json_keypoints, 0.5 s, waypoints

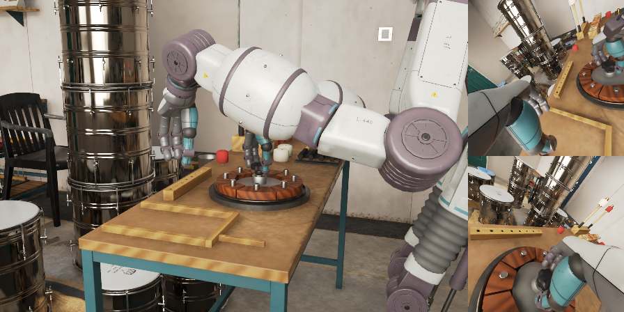R 471 102 90, 0 0 -100, 67 -75 0, 59, tips 21 18 153, 34 98 155, 9 98 155. L 571 386 165, 0 0 -100, -76 64 0, 57, tips 21 -19 153, 34 -96 155, 9 -97 155. Camera 103 1283 390, 34 -91 -22, -94 -35 1
{"right": {"points": [470.7, 102.0, 209.6, 444.2, 131.5, 89.7, 496.9, 72.6, 89.6], "thumb": [21.2, 18.5, 153.4], "index": [34.0, 97.9, 155.1], "middle": [8.7, 97.9, 154.9]}, "left": {"points": [570.7, 385.4, 284.9, 541.8, 410.3, 164.9, 600.3, 360.9, 164.9], "thumb": [21.4, -19.4, 153.1], "index": [33.7, -96.2, 154.7], "middle": [9.0, -96.6, 154.6]}}

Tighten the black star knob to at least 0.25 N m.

{"right": {"points": [470.6, 102.3, 210.3, 439.9, 129.9, 90.4, 500.9, 74.9, 90.3], "thumb": [21.3, 16.8, 153.4], "index": [34.0, 99.4, 155.1], "middle": [8.7, 99.2, 154.8]}, "left": {"points": [570.8, 385.5, 285.0, 541.8, 410.3, 164.9, 600.3, 361.0, 165.0], "thumb": [21.3, -18.7, 153.1], "index": [33.7, -96.1, 154.7], "middle": [8.9, -96.7, 154.6]}}
